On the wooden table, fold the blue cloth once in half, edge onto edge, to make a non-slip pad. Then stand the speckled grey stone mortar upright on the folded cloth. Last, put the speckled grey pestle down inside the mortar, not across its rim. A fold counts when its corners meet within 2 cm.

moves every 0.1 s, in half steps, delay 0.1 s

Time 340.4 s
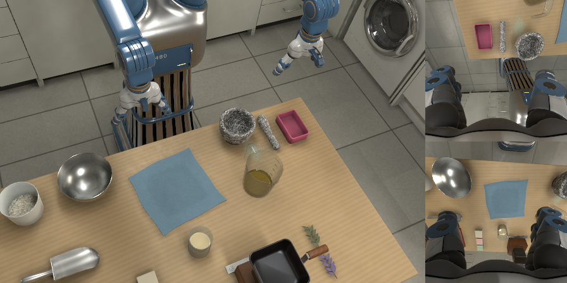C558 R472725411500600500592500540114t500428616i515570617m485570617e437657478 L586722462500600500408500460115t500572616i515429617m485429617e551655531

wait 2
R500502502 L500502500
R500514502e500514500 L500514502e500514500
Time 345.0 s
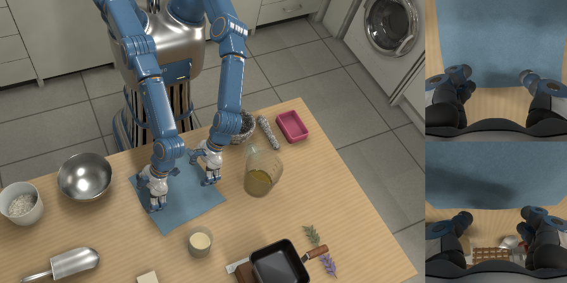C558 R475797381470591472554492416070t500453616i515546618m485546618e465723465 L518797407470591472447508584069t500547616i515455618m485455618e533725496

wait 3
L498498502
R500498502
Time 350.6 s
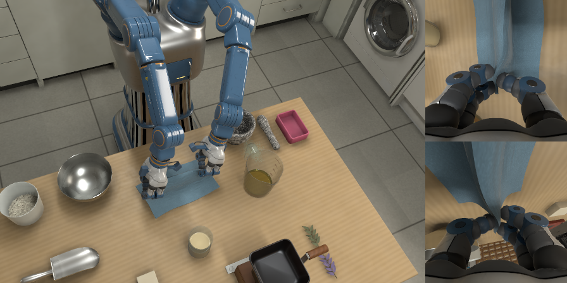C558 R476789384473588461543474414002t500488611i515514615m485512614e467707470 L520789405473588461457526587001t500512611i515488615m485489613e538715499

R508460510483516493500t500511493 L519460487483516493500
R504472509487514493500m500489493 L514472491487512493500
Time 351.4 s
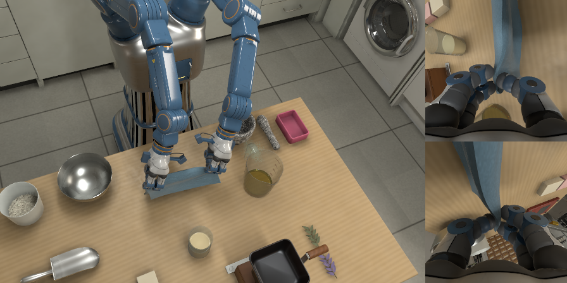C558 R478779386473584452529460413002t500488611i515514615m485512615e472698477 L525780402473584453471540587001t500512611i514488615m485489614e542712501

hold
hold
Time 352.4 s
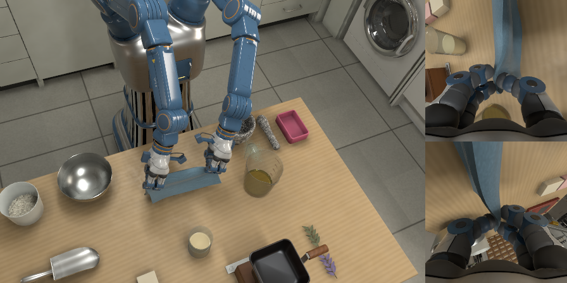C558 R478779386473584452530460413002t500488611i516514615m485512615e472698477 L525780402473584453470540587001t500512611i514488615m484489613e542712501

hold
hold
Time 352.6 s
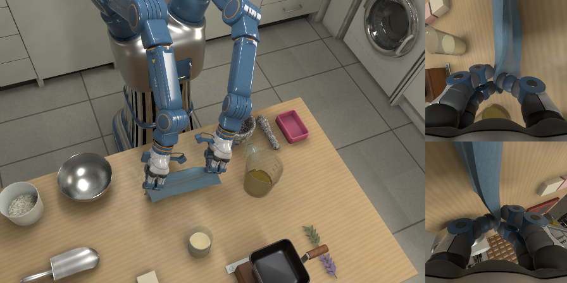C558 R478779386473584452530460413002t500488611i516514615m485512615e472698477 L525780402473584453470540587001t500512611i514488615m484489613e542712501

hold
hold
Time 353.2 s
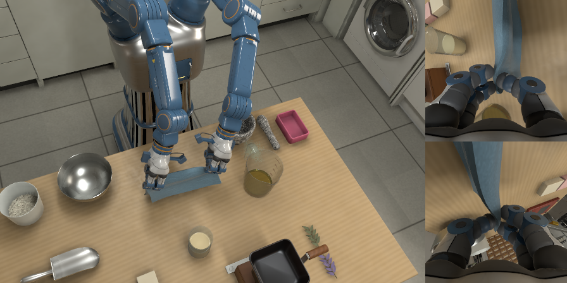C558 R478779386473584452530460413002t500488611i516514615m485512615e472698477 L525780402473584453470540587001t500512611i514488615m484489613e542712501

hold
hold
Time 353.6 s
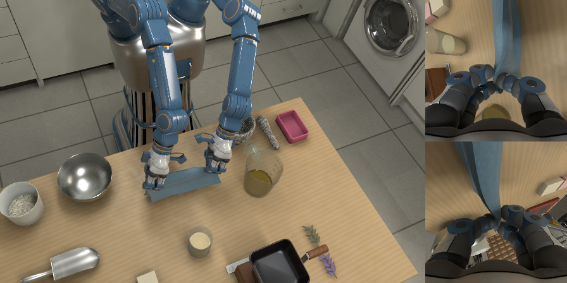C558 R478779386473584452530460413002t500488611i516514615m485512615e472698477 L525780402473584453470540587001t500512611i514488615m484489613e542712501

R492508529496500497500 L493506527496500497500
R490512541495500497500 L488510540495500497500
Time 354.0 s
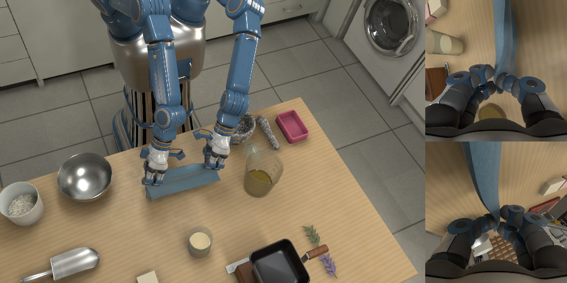C558 R476782392474582450529457414002t500488611i516514615m485512615e475693482 L523782408474583450471543586001t500512611i514488615m484489613e545704506

R485530546494500499500 L485530544495500497500
R485532544494500499500 L485532544494500499500
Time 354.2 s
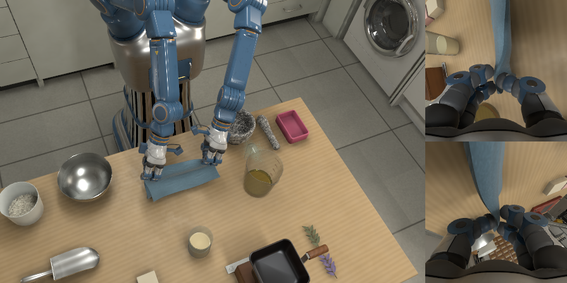C558 R475784396475582448529455415002t500488611i516514615m485512615e476692484 L522784412475582449471544585001t500512611i514488615m484489613e546702507

R486534542494500499500 L485534544494500499500
R486534540495500497500 L486534542495500497500
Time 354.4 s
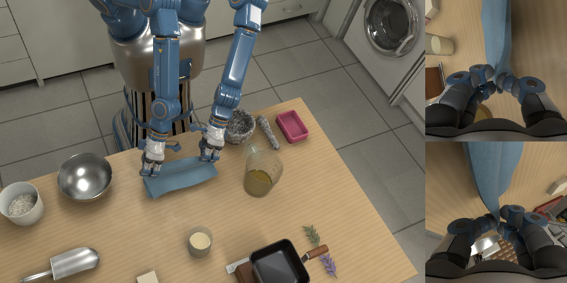C558 R473788401475581446529453416002t500488611i516514615m485512615e480692487 L520788417475581447472547584001t500512611i514488615m484489613e546699508

R486536542495500497500 L484534542495500497500
R484536542 L486534540494500499500
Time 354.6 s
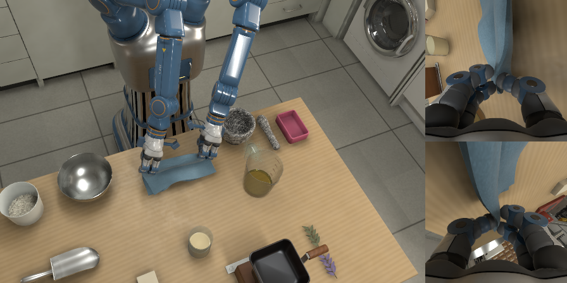C558 R472792405476580445528451417002t500488611i516514615m485512615e484693490 L519792421476580445472549583001t500512611i514488615m484489613e545698508

R486532540496502499500 L486532540494500499500
R489526533494500499500 L489526533
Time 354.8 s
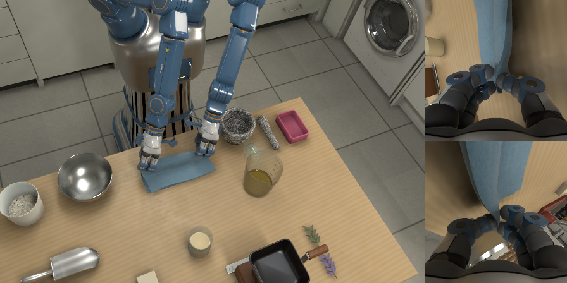C558 R470796410477579443528450418002t500488611i516514615m485512615e489696493 L517796426476579443472551582001t500512611i514488615m484489613e544697508

R491518523 L493518523498500498500i501512492
R494508511498500500500t500504497i499494496m500495497 L495512513498500500500t500497498i501505496m501502498
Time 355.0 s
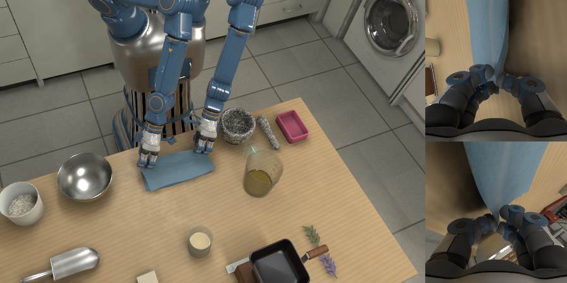C558 R469799414477578442527448419002t500488611i516514615m485512615e493699496 L516799429477578442472552581001t500512611i514488615m484489613e543696508

Rt500491502i499506500m500508501 L497504504t500510503i501492501m501490502
R500500500t500481504i499515501m500517502 Lt500519505i501483502m501482504
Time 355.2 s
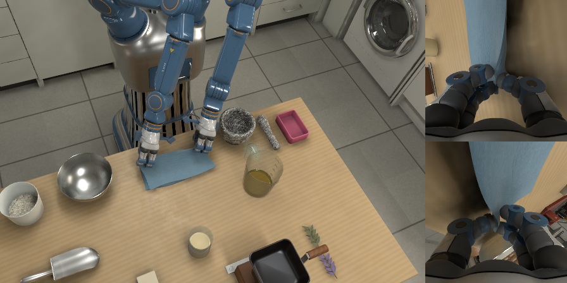C558 R468800415477577441527447420002t500488611i516514616m485512615e494700497 L515800431477577441473553580001t500512611i514487615m484489614e542696508

Rt500479504i500517502m499519502 Lt500521505i501481502m500481503
Rt500484503i500514502 Lt500515503i500486502
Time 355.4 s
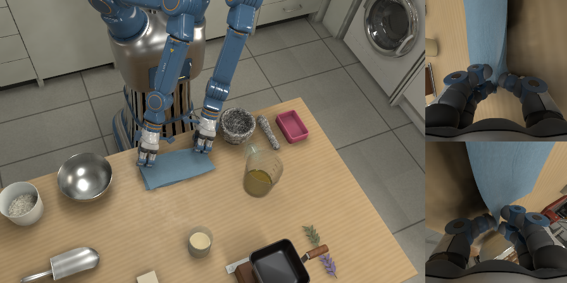C558 R468800415477577441527447420012t500483613i515518615m485516615e494701497 L515800431477577441472553580012t500518613i515483615m485483615e542696508

Rt500492501i500508501m500508501 Lm500492501
Lt500503500
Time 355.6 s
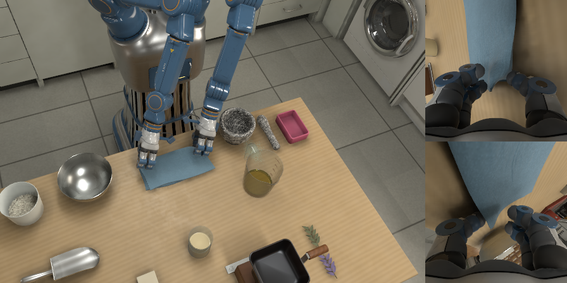C558 R468800415477577441527447420034t500471615i515528617m485527617e494701497 L515800431477577441472553580034t500529616i515472617m485473617e542696508

Ri500501500
hold
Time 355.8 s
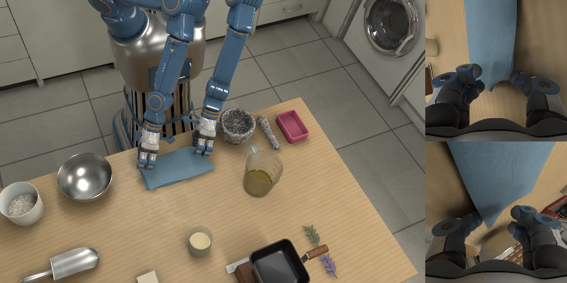C558 R468800415477577441527447420040t500468616i515531617m485530617e494701497 L515800431477577441472553580040t500532616i515470617m485469617e542696508

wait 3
R495496515i500501500m500501500 L495496515t500501500i500499500m500499500
R490490531 L490490531
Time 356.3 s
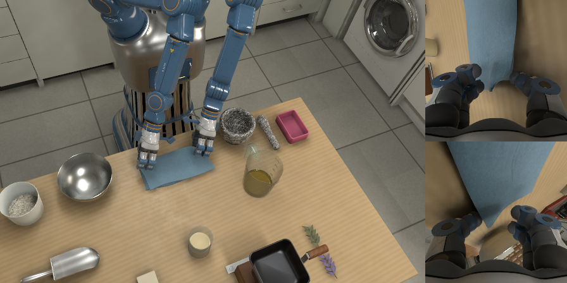C558 R468800415477577441527447420040t500468616i515531617m485530617e494701497 L515800431477577441472553580040t500532616i515470617m485469617e542696508

R486474542502494498500 L486476540504496501500
R483460546505488497500 L483460546507490504500
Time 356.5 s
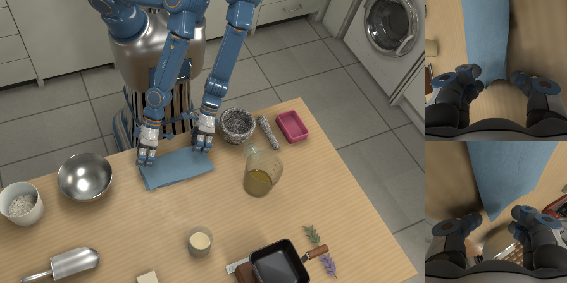C558 R467797421478578441529448420041t500468616i515531617m485531617e495697501 L514798437477578442471552581042t500533616i515469617m485469617e540691510

R484446538509480494500 L484436540515480507500
R491434527512472492500 L490414529524470511500t500502500i500498500m500498500
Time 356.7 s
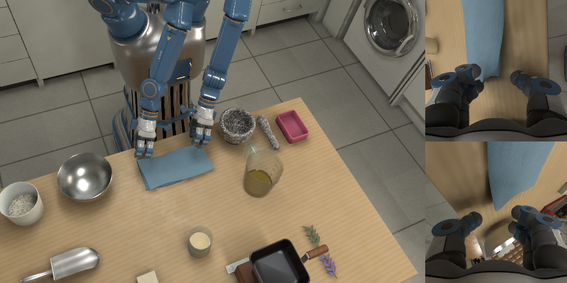C558 R465792425484580442533449421041t500468616i515531617m485531617e490688502 L512791441479580444464547581042t500533616i515469617m485469617e537684513

R500434520512468492500 L498402522528464512500
R508440520512466492500t500497500i500503500m500503500 L509400518528460512500i500498500
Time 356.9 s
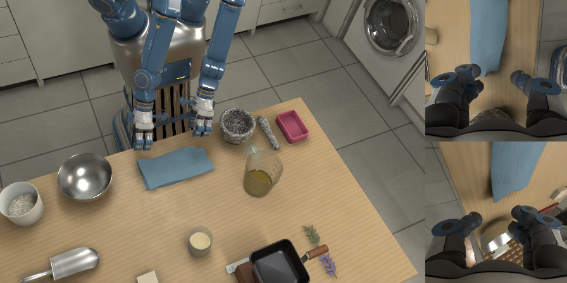C558 R465786427491582444539451422041t500468616i515532617m485531617e485682502 L512783443482584449455539580043t500534616i515468617m485468617e535679516

R524452523508466489500t500496500 L533408511527458509500
R538466526506466489500m500503500 L556420505527458509500
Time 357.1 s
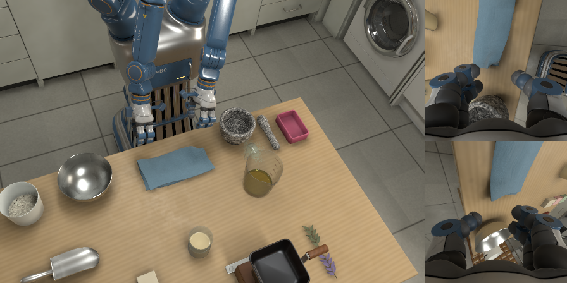C558 R466780429502585447548452426043t500467616i515532617m485532617e474672502 L513772445486588455441529576045t500535616i515467617m485467617e530671522

R552482527504466489500t500498500 L579444503525458507500e500486518
R562492527504468489500 L595468503522458502500e507500504
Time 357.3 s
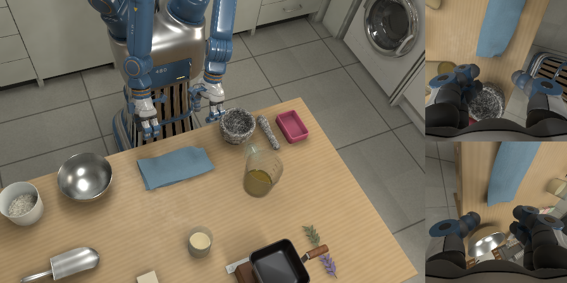C558 R471777432512585449555452432047t500464616i515534617m485534617e465666502 L520764445489592462429520567046t500535616i515467617m485467617e527667526

R570498528503468486500e479494494 L604484500520458500500
R572500529501466486500e489500492 L604494500518460500500
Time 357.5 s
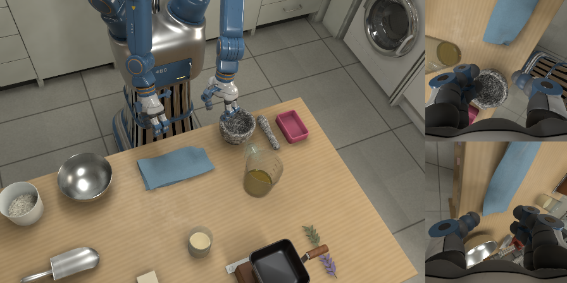C558 R479776435522585452561450439047t500464616i515534617m485534617e460665502 L532762445495595468419514556046t500535616i515467617m485467617e528667527

R572504529501466486500e492504488 L604498502516462499500
R574504529501466486500e495508485 L603500504516462499500
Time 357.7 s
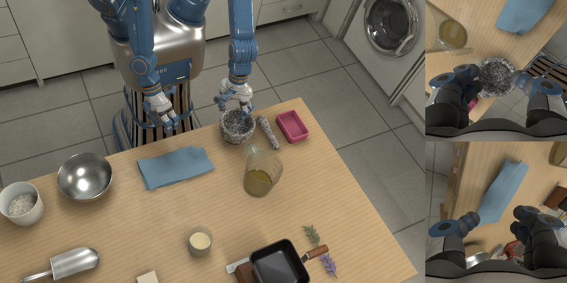C558 R486777438532584456566446447048t500464616i515534617m485534617e459665501 L543761445499597474411511544046t500535616i515467617m485467617e530669525

R574504529503466486500e497510483 L601500504518460500500
R572502529503466486500e500512482 L602502502519460498500
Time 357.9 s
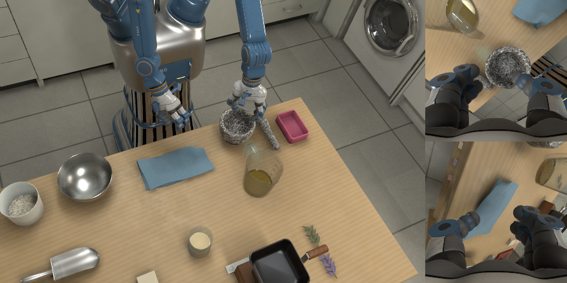C558 R495777441542582461569443456048t500464616i515534617m485534617e459665500 L555761445502598481405508531046t500535616i515467617m485467617e532672522

R572502529500466488500e504514480 L600514501519458498500
R573504531500466488500e508516479 L596526501517454495500
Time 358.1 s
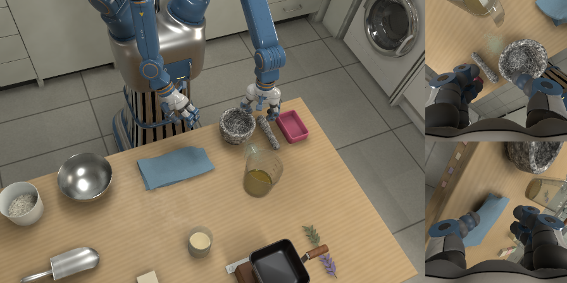C558 R503777444551580468572440464048t500464616i515534617m485534617e459667498 L566762445506599489402507516046t500535616i515467617m485467617e534677518

R573504531501466486500e512520480 L583546502518450491500
R570504528501468486500e516522481 L569562501518448489500
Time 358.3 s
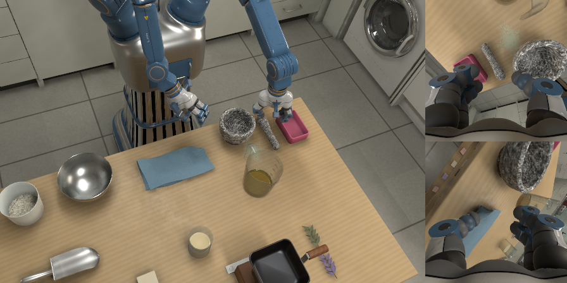C558 R511778447558577475573437474048t500464616i515534617m485534617e460668496 L576766445509600497400509499046t500535616i515467617m485467617e537684513

R564502525502470488500e518522483 L551568500516452489500
R557502522502472490500 L537566499514460489500
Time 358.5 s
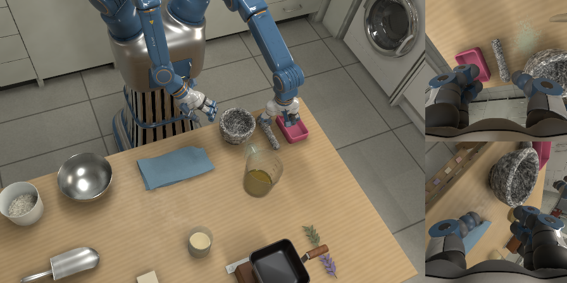C558 R521778451566574485572432484048t500464616i515534617m485534617e463672493 L584775445513599509404515476046t500535616i515467617m485467617e539700505

R544500517500480492500 L524552501510470490500
R526500511499488494500 L514534503505482493500
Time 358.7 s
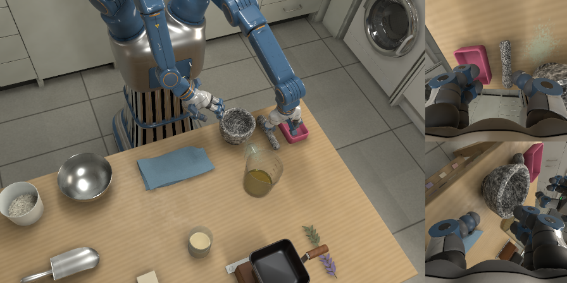C558 R525779452569572490571431489048t500464616i515534617m485534617e464673492 L587780445515598514407519467046t500535616i515467617m485467617e540705503

R511500508501494496500 L506516501501492496500
L500504500
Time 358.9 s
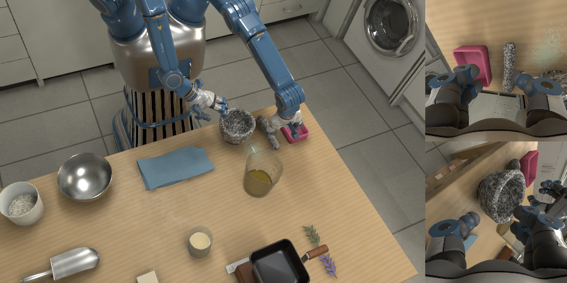C558 R527779453570571492570429492048t500464616i515534617m485534617e465675491 L588783445516597516410521462046t500535616i515467617m485467617e541711501

R500498500 L498498500500500500500
hold
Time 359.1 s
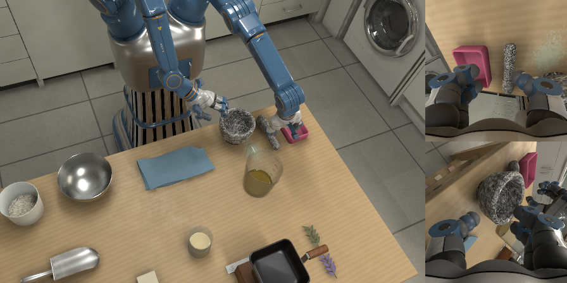C558 R528779453571570493570429492048t500464616i515534617m485534617e465675491 L588784445516597516410521462046t500535616i515467617m485467617e541711501

hold
R500502502
R504512501
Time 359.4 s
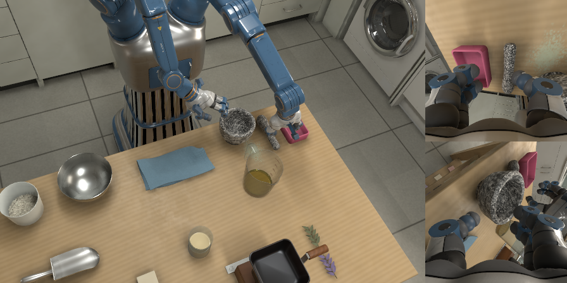C558 R528779453571570492570429492048t500464616i515534617m485534617e465675491 L588784445516597516410521462046t500535616i515467617m485467617e541712501

R510526502
R514538501
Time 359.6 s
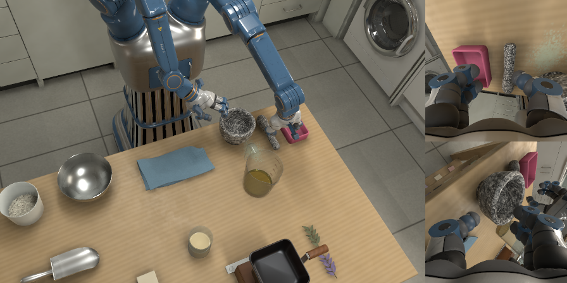C558 R528780453571570492570429492048t500464616i515534617m485534617e466676490 L588784445516597516410521462046t500535616i515467617m485467617e541712501

R516542501498500502500t500502500i500497500m500497500
R518538500t500505500i500495500m500495500
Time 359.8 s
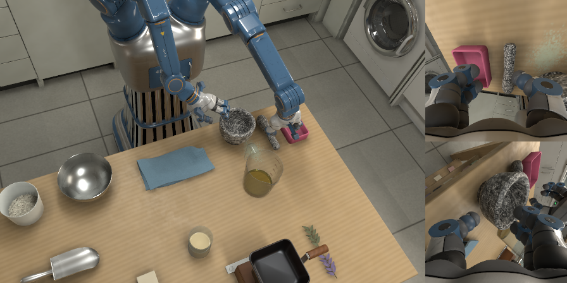C558 R530784453570571493570429492048t500464616i515534617m485534617e468679489 L588784445516597516410521462046t500535616i515467617m485467617e541712501

R518532500
R516526499t500505499i500496499m500496499
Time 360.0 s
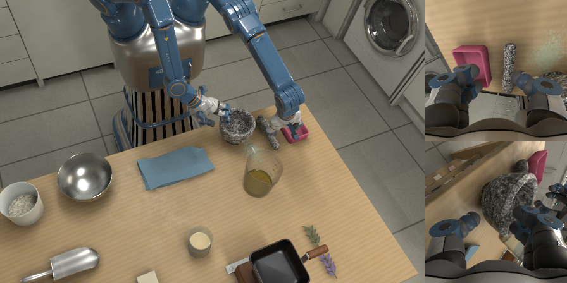C558 R532789453570571492571430493045t500465616i515533617m485533617e471682488 L588784445516597516410521462046t500535616i515467617m485467617e541712501

R514520501t500501500i500498500m500499500
R508510500t500505499i500496499m500496499
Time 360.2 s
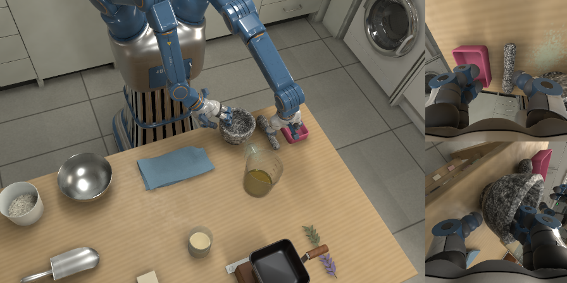C558 R534792453570571492571430493039t500468616i515530617m485530617e473685487 L588784445516597516410521462046t500535616i515467617m485467617e541711501

Rt500510496i500492497m500492497
Rt500500501i500500501m500500501
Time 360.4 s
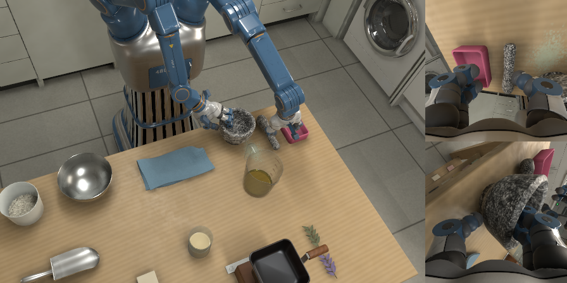C558 R535793453570571492570429492037t500469615i515529617m485529617e474686487 L588784445516597516410521462046t500535616i515467617m485467617e541712501

Ri500500501m500500501
Rt500496502i500499502m500498502
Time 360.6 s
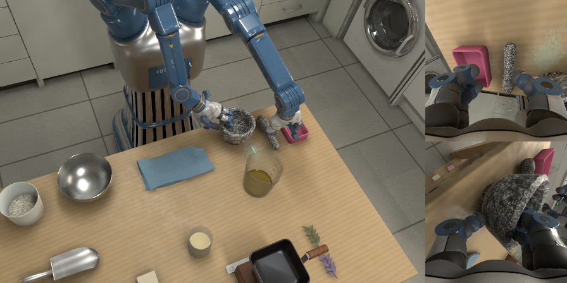C558 R535793453570571492571430492030t500473614i515525616m485525616e474686487 L588784445516597516410521462046t500535616i515467617m485467617e541712501

Ri500496501
Rm500495500
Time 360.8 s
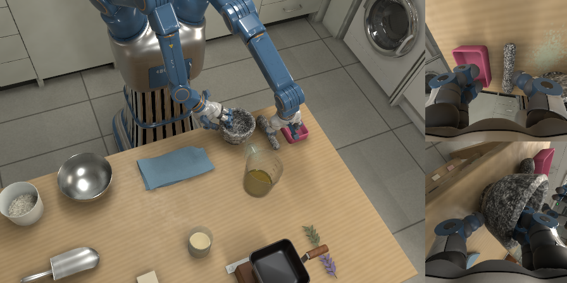C558 R535793453570571492570429493034t500470616i515527617m485527617e474686487 L588784445516597516410521462046t500535616i515467617m485467617e541712501

Ri500494500m500494500
Ri500494500m500494500
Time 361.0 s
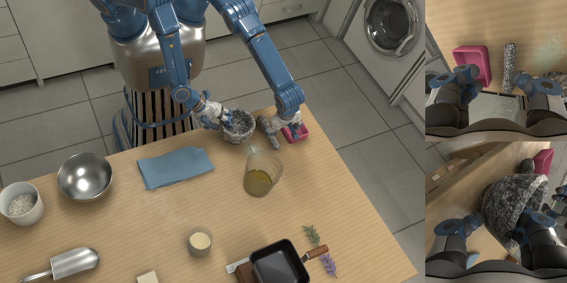C558 R535793453570571492570429493032t500470616i515525618m485525618e474686487 L588784445516597516410521462046t500535616i515467617m485467617e541712501

Ri500494500m500494500
Ri500494500m500494500
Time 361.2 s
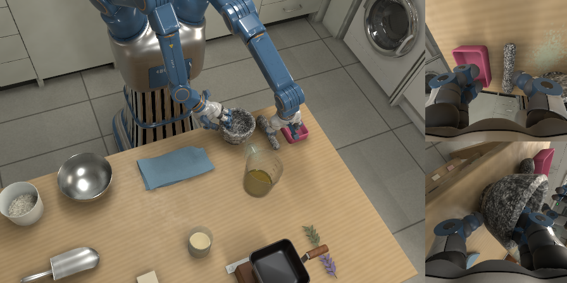C558 R535793453570571492570429493029t500469616i515522618m485522618e474686487 L588784445516597516410521462046t500535616i515467617m485467617e541712501

Ri500494500m500494500
Ri500493500m500494500
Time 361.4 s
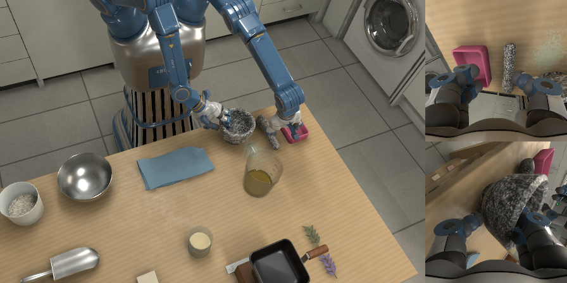C558 R535793453570571492571429493027t500469616i515519618m485519618e474686487 L588784445516597516410521462046t500535616i515467617m485467617e541712501

Rt500503499i500497498m500497498
Rt500510496i500492495m500493495
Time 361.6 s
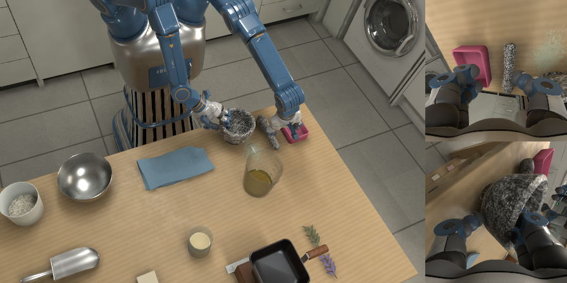C558 R535793453570571492570429493025t500469616i515517619m485517619e474686487 L588784445516597516410521462046t500535616i515467617m485467617e541712501

Rt500518492i500487491m500487491
Rt500521489i500484489m500484489
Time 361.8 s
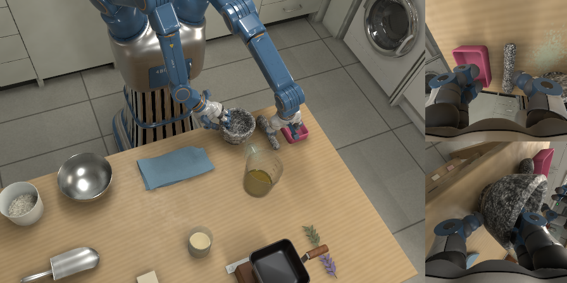C558 R535793453570571492571430493022t500471616i515516618m485515617e475686487 L588784445516597516410521462046t500535616i515467617m485467617e541712501

hold
R496488501i501484490
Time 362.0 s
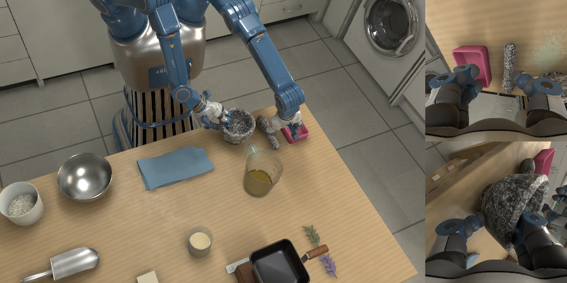C558 R535793453570571492571430492019t500473615i515515617m485514616e475686487 L588784445516597516410521462046t500535616i515467617m485467617e541712501

R498476502e494484509
R500458500m499486491e487474512
